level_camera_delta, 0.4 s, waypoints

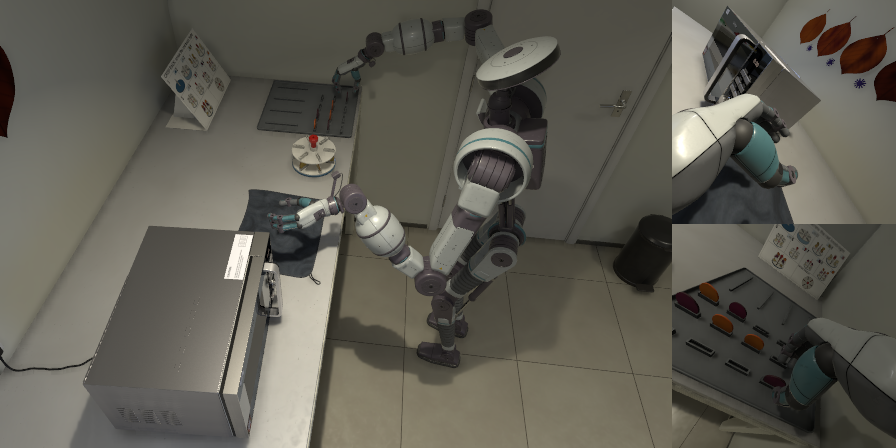R 75 1367 2135, 0 100 0, -99 0 13, 44, tips 21 26 153, 34 90 155, 9 90 155. L -169 1248 1212, -90 26 36, 37 0 93, 56, tips 21 -20 153, 34 -96 154, 9 -96 154. Base. Camera 1439, 1 73 68, 100 -2 0

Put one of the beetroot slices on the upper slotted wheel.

R503525500500499500491t500504500i500493500m500494500 L500500500500500500501t500499500i500500500m500500500 B500500500
